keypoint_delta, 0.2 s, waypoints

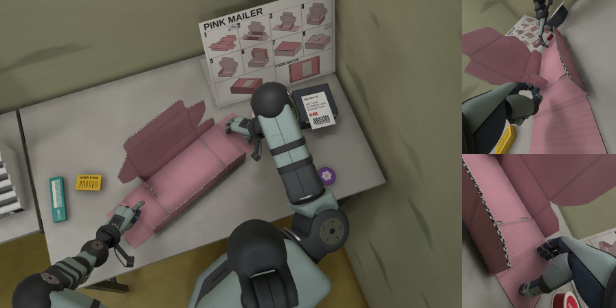R 30 1328 516, -2 100 -1, -84 -1 54, 65, tips 8 1 104, 17 80 105, 3 77 104, -11 80 102. L -286 1308 250, 7 98 20, -34 21 -92, 0, tips 27 -66 79, 24 -92 102, 5 -34 53, -8 -32 49. Base. Camera 2143, 0 95 33, 100 0 0

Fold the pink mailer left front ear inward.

R503511498503501497495501502t505500500i500500500m500502501r500499500 L493499488502499499503499499t500500500i500500500m500500500r500500500 B500500500
